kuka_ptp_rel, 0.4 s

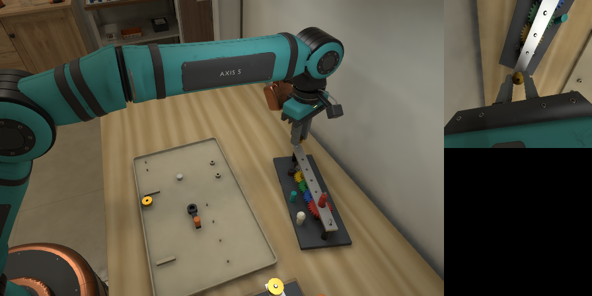R joints -9 31 64 0 85 -111, 946 140 899, 0 0 -100, -87 -50 0, 22. Camera 673 -363 1381, 10 72 -69, 98 -18 -4

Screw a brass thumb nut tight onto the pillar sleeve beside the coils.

PTP_REL {A1 -0.04, A2 0.01, A3 0.44, A4 0.00, A5 -0.46, A6 0.04}
GRIP(0.0)
